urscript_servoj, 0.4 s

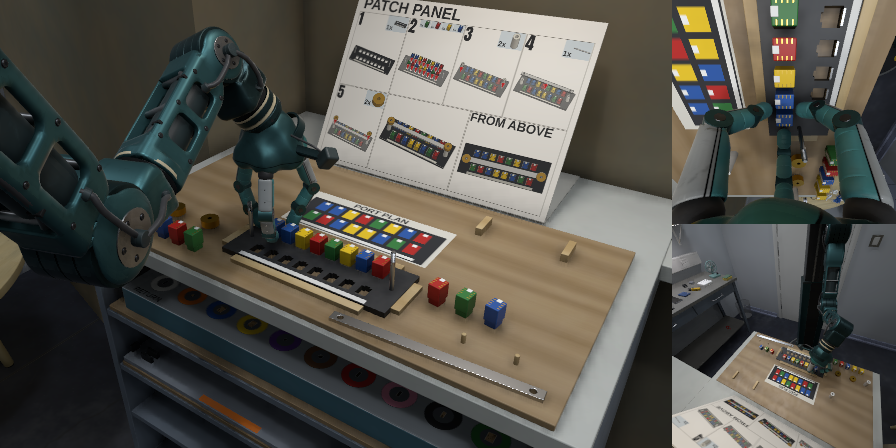R joints 9 25 90 -29 -87 -137, 539 -128 36, 0 0 -100, -53 85 0, 34, tips 0 -25 152, 22 13 152, -22 13 152. Torso joints 709. Base. Camera -178 -289 464, 86 9 -51, 10 -99 0
servoj([0.1601, 0.4332, 1.5726, -0.5073, -1.5116, -2.3862])
rq_move(197)
set_thumb([0.000, -0.025, 0.152])
set_index([0.022, 0.013, 0.152])
set_middle([-0.022, 0.013, 0.152])
set_torso([0.709])
set_base([0.000, 0.000, 0.0000])

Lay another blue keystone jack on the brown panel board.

servoj([0.1617, 0.4303, 1.5832, -0.5062, -1.5173, -2.3914])
rq_move(221)
set_thumb([0.000, -0.016, 0.152])
set_index([0.015, 0.009, 0.152])
set_middle([-0.015, 0.009, 0.152])
set_base([0.000, 0.000, 0.0001])
